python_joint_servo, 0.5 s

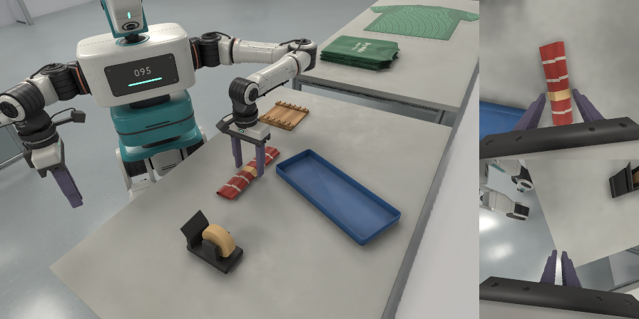R joints 92 54 -72 111 -86 105 141, 437 -244 128, 9 1 -100, 99 11 9, 12. L joints 88 54 -86 117 -90 92 5, 403 223 25, 0 0 -100, -85 -53 0, 70. Torso joints 301. Base. Camera 1096 -23 659, -74 23 -63, 36 93 -8
right.servo_j([1.609, 0.935, -1.252, 1.930, -1.493, 1.832, 2.467])
right.gripper.move(0.012)
left.servo_j([1.541, 0.945, -1.507, 2.043, -1.569, 1.613, 0.084])
left.gripper.move(0.070)
torso.move(0.301)
base.move(0.000, 0.000, 0.000)

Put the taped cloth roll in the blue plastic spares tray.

left.servo_j([1.520, 0.946, -1.518, 2.043, -1.593, 1.592, 0.083])
